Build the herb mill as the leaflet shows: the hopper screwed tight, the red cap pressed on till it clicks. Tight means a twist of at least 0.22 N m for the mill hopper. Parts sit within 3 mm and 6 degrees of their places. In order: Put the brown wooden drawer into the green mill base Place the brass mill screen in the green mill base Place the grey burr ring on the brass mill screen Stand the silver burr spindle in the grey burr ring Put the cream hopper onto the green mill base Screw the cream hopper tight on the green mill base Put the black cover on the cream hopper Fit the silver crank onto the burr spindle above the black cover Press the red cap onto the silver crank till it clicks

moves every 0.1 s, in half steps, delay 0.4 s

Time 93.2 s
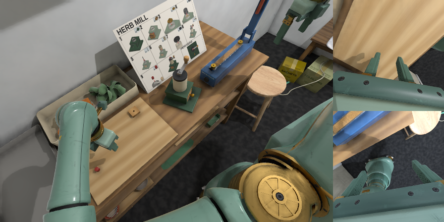C560 R601602383498600500588502548110e673557379 L433642292500600500591500459040e463584225

L492514491
hold
L500502500
hold
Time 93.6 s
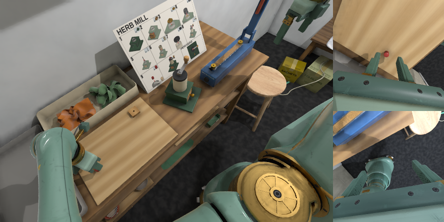C560 R601602383498600500588502548110e673557379 L425647282500600500591500459040e464584222

hold
L501510502500500500492
L501524502
L498532501
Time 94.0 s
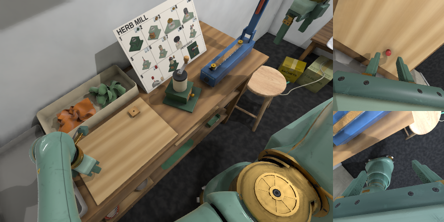C560 R601602383498600500588502548110e673557379 L424648282499600500591501459040e464584222

L498530501
L500522500
L500514500
hold
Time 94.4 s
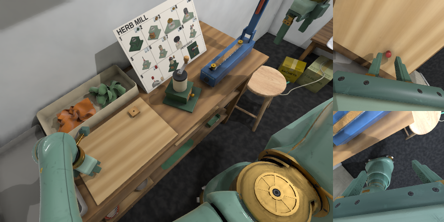C560 R601602383499600500588502548110e673557379 L424652282499600500591500459032e464585223

hold
hold
L502500499500500500468
hold
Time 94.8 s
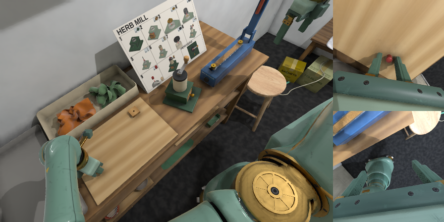C560 R601602383499600500588502548110e673557379 L424657282499600500591500459032e464585224

hold
hold
hold
hold
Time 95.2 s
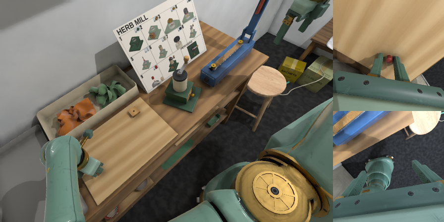C560 R601602383499600500588502548110e673557379 L424657282499600500591500459015e464585224

L504480503
L511458508
L534448532
L557448557
L575452577
L582456585
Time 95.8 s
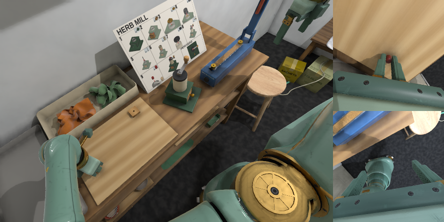C560 R601602383499600500588501548110e673557379 L425653283499600500591501459015e464585223

L585460590e479490560
L585462590e480484571
L585462590e483482572
L588464588
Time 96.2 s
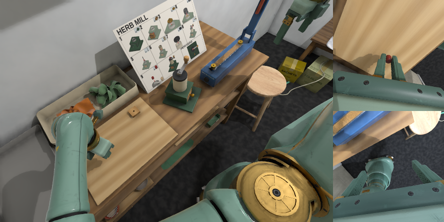C560 R601602383499600500588501548110e673557379 L440642298499600500591501459015e462584229

L587460586
L587456586
L586456585
L583456587
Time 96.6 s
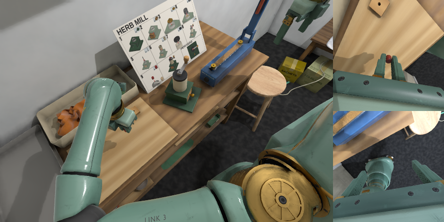C560 R601602383499600500588501548110e673557379 L458634318499600500591501459015e458581245

L581458588
L580458586
L582460585
L581462583
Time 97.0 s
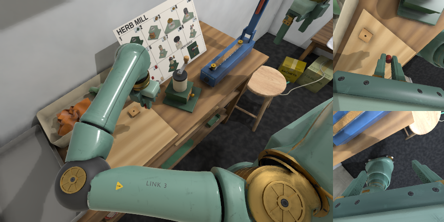C560 R601602383499600500588501548110e673557379 L477625337499600499591501459015e459574266

L570468571
L553474558
L536484540
L523496524
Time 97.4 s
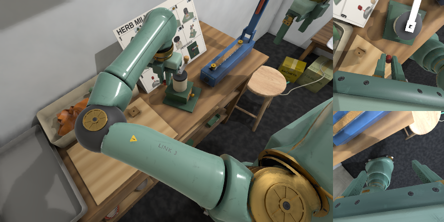C560 R601602383499600500588501548110e673557379 L497615357499600499591500459015e467567288

L510508510
L501516502
L497512499
L499504498
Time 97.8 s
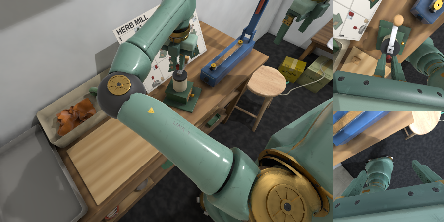C560 R601602383499600500588501548110e673557379 L504613365499600500591500459015e474564298

hold
hold
hold
L503502501
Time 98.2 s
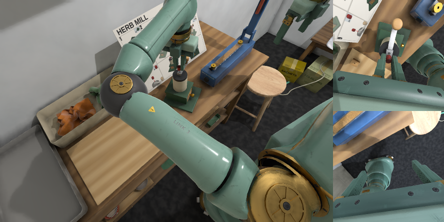C560 R601602383499600500588502548110e673557379 L504615365499600500591500459015e474565299

L505504502
L504506500
L502508499
L499510498
L500512500
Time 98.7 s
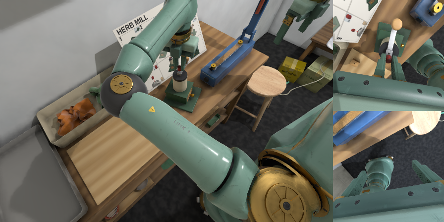C560 R601602383499600500588502548110e673557379 L505616366499600500591500459015e474566299

L502510499
L502510499
L499510498
L499510498
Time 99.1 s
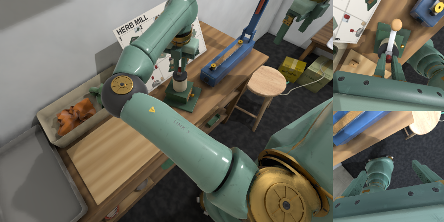C560 R601602383499600500588502548110e673557379 L505618366499600500591500459015e474567299

L501510497
L501512497
hold
hold
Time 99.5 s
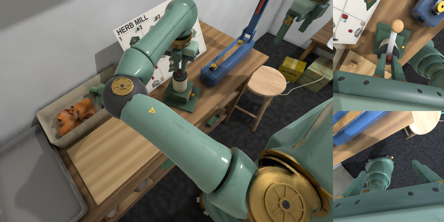C560 R601602383498600500588502548110e673557379 L505620365499600500591501459015e473568299

L500506500
L502504499499500498515
L502504499
L502504499500500500500
hold
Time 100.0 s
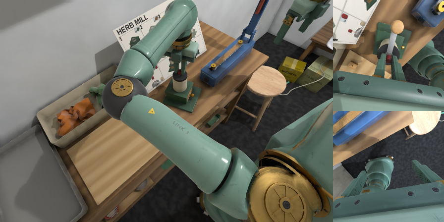C560 R601602383498600500588502548110e673557379 L505620365499600500591501459015e473568299

L502494499
L500480500
L500462496
L506450478
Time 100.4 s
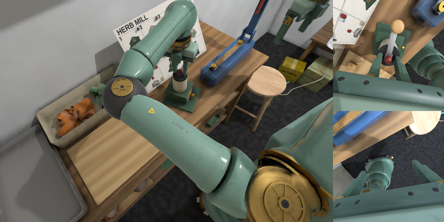C560 R601602383499600500588502548110e673557379 L505621366500600500591500459030e473569299

L512446456497500499530
L518452437
L521462427
L519470432500500500500
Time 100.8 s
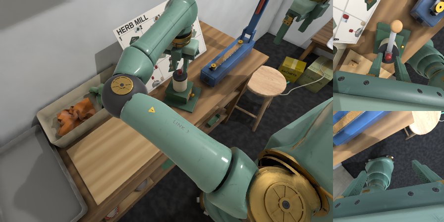C560 R601602383499600500588502548110e673557379 L505616365500600500591500459030e473564298

L515478446
L511486462
L507490476
hold
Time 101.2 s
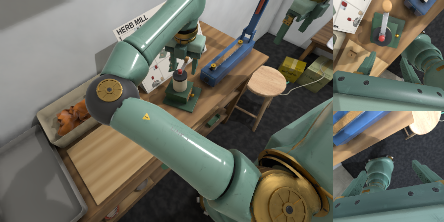C560 R601602383498600499588502548110e673557379 L509606351500600500591500459060e470557288

L503498496
hold
hold
hold
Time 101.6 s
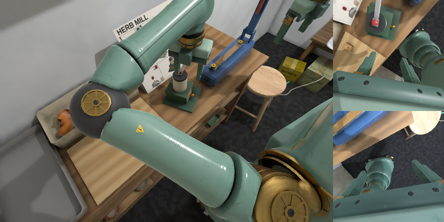C560 R601602383498600500588502548110e673557379 L510603344500600500591500459060e469556284

hold
hold
hold
hold
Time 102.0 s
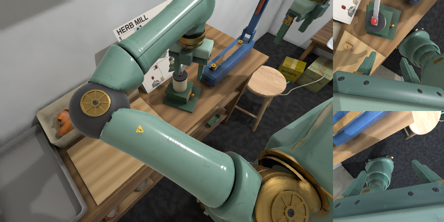C560 R601602383498600500588502548110e673557379 L511603344500600499591500459060e469555284

hold
hold
hold
hold
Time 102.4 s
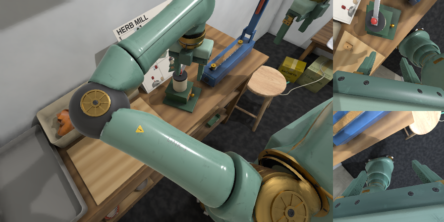C560 R601602383498600500588502548110e673557379 L511603344500600499591500459060e469555284

hold
hold
hold
hold
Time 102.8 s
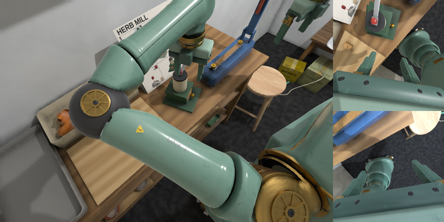C560 R601602383499600500588502548110e673557379 L511603344500600499591500459060e469555284

done
